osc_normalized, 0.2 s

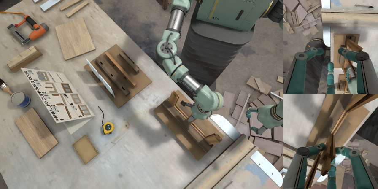R 566 20 219, 4 -2 -100, -87 49 -4, 19, tips 0 -24 147, 9 11 142, -10 11 142. L 543 254 350, 0 0 -100, 100 0 0, 46, tips 0 31 147, 26 -15 146, -27 -16 146. Base. Camera 850 -135 1157, -30 -15 -94, -34 94 -4

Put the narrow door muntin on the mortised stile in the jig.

[0.000, 0.000, 0.000, 0.000, 0.000, 0.000, 0.46, 0.000, -0.043, -0.001, 0.074, 0.030, 0.018, -0.065, 0.024, 0.018, 0.000, 0.000, 0.000, 0.000, 0.000, 0.000, 0.36, 0.000, 0.000, 0.000, 0.000, 0.000, 0.000, 0.000, 0.000, 0.000, 0.000, 0.000, 0.000]
